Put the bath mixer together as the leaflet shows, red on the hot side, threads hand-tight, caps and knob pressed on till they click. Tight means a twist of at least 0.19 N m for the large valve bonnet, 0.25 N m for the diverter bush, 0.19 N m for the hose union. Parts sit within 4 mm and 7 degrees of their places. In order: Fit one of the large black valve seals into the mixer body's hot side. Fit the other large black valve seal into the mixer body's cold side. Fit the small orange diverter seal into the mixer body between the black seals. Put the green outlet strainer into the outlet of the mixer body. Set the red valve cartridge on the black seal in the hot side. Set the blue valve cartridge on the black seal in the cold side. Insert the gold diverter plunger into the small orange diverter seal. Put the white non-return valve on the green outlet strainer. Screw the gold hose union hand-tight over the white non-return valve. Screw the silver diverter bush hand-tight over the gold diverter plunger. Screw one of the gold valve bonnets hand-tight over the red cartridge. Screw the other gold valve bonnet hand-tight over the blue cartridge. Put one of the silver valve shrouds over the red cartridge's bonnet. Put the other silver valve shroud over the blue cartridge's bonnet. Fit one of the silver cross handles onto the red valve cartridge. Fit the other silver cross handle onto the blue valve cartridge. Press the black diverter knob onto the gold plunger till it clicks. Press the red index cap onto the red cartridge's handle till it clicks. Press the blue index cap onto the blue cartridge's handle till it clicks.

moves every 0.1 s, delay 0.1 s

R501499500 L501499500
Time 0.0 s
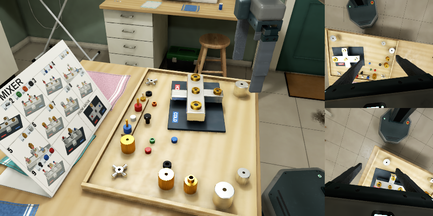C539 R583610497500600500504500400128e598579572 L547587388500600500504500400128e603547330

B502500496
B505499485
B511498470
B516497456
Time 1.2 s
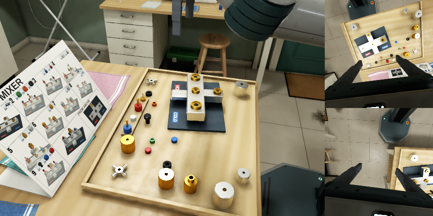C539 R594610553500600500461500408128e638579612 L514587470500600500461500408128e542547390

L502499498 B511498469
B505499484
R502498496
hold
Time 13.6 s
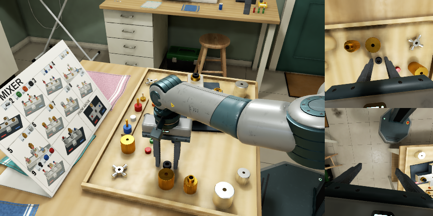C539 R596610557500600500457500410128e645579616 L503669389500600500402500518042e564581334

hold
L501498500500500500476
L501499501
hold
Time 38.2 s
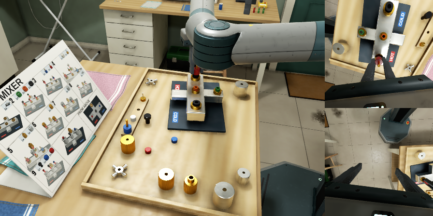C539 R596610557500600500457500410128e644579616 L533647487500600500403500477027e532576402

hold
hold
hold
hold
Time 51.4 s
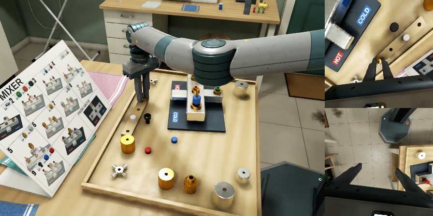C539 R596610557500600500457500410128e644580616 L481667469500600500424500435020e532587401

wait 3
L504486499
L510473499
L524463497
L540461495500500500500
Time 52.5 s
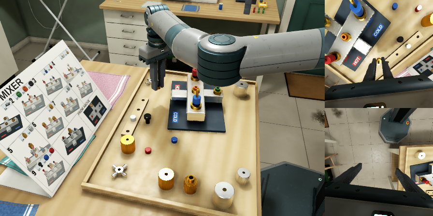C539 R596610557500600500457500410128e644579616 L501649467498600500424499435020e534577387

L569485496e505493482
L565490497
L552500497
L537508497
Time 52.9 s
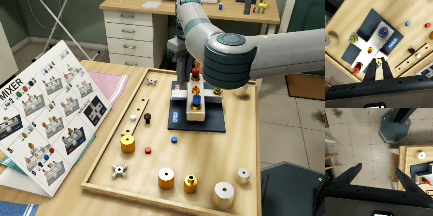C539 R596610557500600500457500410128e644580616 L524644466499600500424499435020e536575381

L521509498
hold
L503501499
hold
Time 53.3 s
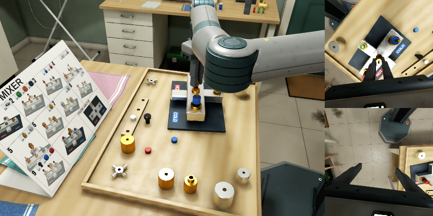C539 R596610557500600500457500410128e644580616 L531647465500600500424500435020e536576380

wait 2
L501500500
L500501499
L500503499
L500504499
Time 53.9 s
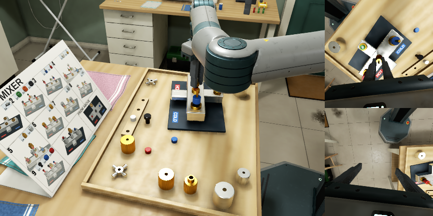C539 R596610557500600500457500410128e644580616 L531647465500600500424500435020e536577380

L501504500
L501503500
L501502500
hold
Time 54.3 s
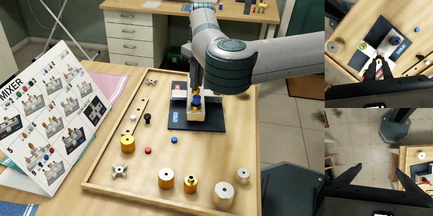C539 R596610557500600500457500410128e644580616 L531649465500600500424500435020e536578380

hold
L501500500500500500518
hold
hold
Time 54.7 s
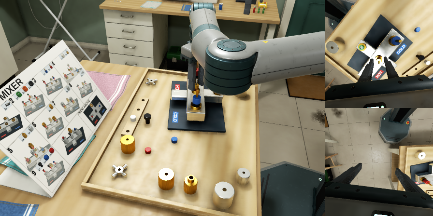C539 R596610557500600500457500410128e644580616 L531649465500600500424500435038e536578380

hold
L502492499
L501478499
L499464499
L496456498
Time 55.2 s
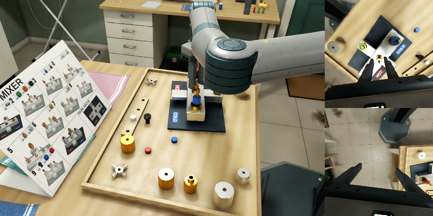C539 R596610557500600500457500410128e644580616 L531643465500600500424500435038e536575380

L486460493500498500500
L469473484500497500500
L451488476500495500500e504494489
L439503471500494500500
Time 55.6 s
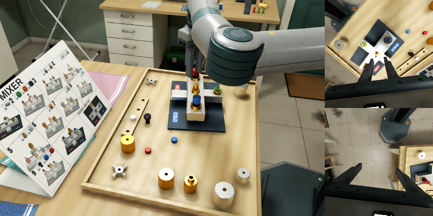C539 R596610557500600500457500410128e644580616 L521633461500600500426500433038e537570377

L433514469500494501500
L434523469500494501500
L437529469500494501500
L440533471500493501500
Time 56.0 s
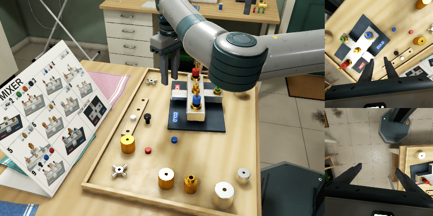C539 R596610557500600500457500410128e644580616 L500638452501600500431501428038e538574375

L444537473500493501500e496515511
L448541474499494502500
L456542477499495502500
L469538484499496502500
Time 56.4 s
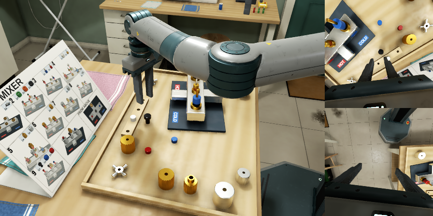C539 R596610557500600500457500410128e644580616 L479653442501600500437501422038e536580379

L483530491500497502500
L493517496
hold
hold
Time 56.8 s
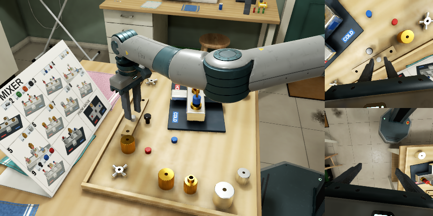C539 R596610557500600500457500410128e644580616 L474661439500600501439501421038e536584380

hold
hold
L502506502
L502512503
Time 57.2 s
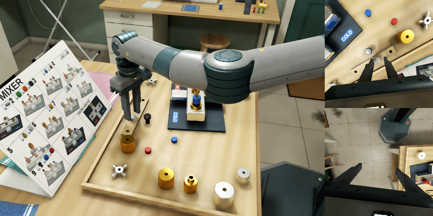C539 R596610557500600500457500410128e644580616 L474662439500600500439500421038e536584380

L503514503
L502511503
L502506502
L501502501500500500476
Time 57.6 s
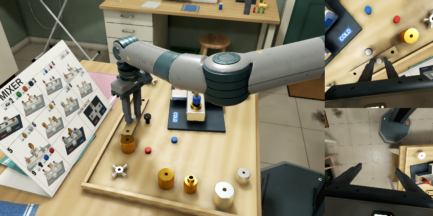C539 R596610557500600500457500410128e644580616 L474666440500600500439500421038e536586381

L501500500
hold
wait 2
L501499501500500500493
L501499501500500500504
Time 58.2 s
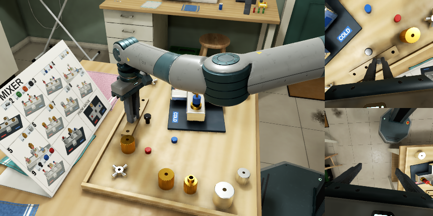C539 R596610557500600500457500410128e644580616 L474666440500600500439500421020e536586382

hold
L502499500
hold
hold
L505483501
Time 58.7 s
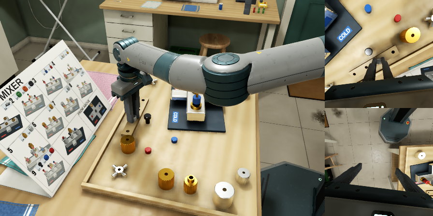C539 R596610557500600500457500410128e644580616 L474666440500600500439500421020e536586382

L511467503
L527454509e501477490
L543452513
L558455517
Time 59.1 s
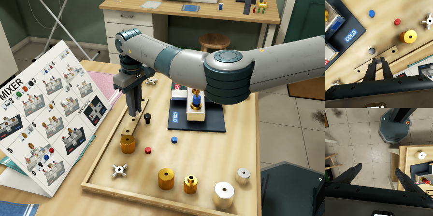C539 R596610557500600500457500410128e644579616 L479656442499600500439500421020e537580377

L567459519
L572466521
L575473523e502487496
L577479524
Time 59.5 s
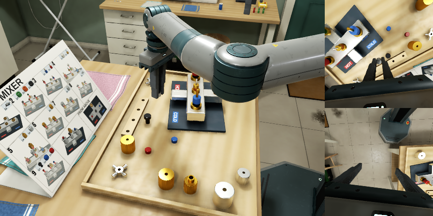C539 R596610557500600500457500410128e644580616 L502642449498600500439499421020e539574371

L577482525
L577487525
L575493524
L572505521
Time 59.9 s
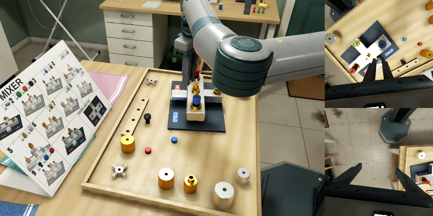C539 R596610557500600500457500410128e644580616 L529637457499600500439499421020e538572373

L566516518
L548526513e493513519
L529529509e495514514
L513522504
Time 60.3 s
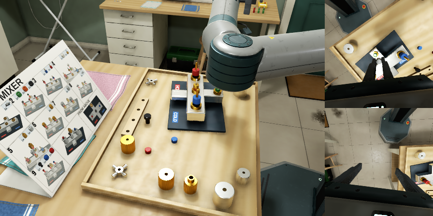C539 R596610557500600500457500410128e644579616 L550644463499600500439500421020e536575379

hold
hold
hold
L501499500
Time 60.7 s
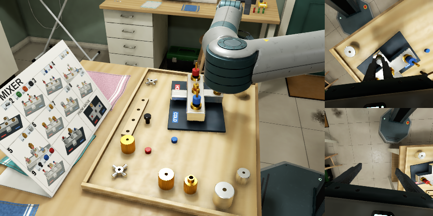C539 R596610557500600500457500410128e644579616 L551647463500600500439500421020e536577380

hold
L500500500
hold
L500502499
L500504499
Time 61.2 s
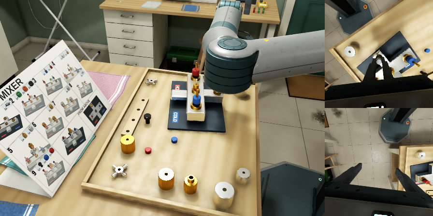C539 R596610557500600500457500410128e644579616 L551647463500600500439500421020e536577380

L500505500
L500504500
hold
hold
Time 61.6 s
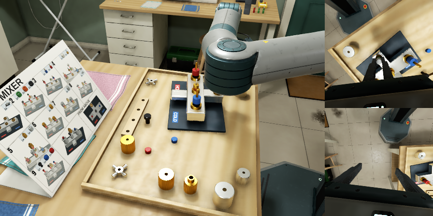C539 R596610557500600500457500410128e644579616 L551649463500600500439500421020e536578380

hold
L501500500500500500517
hold
hold
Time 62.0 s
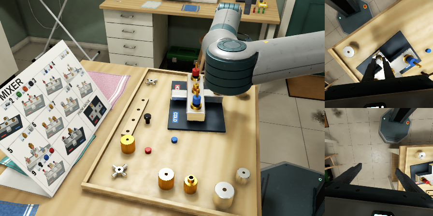C539 R596610557500600500457500410128e644579616 L551649463500600500439500421037e536578380

hold
L502493499
L501480497
L498471487500499500500
L492471470500496500500
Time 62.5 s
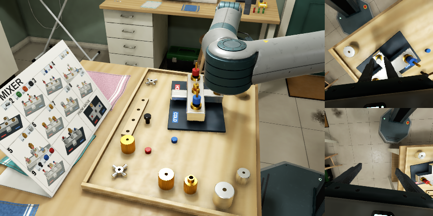C539 R596610557500600500457500410128e644579616 L551645463500600500439500421037e536575378

L485477451500494500500
L479485438500492500500
L477492432500492500503
L477497431499491500500e537501439
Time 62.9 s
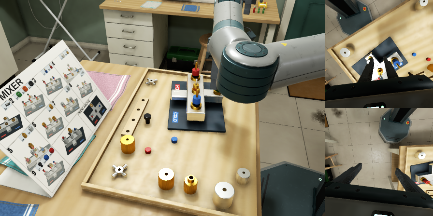C539 R596610557500600500457500410128e644579616 L543638443500600501446501416040e545573358

L478500431499491500506e540501443
L479502431499491500500e542501447
L480503430499491501505
L480503429499491501500
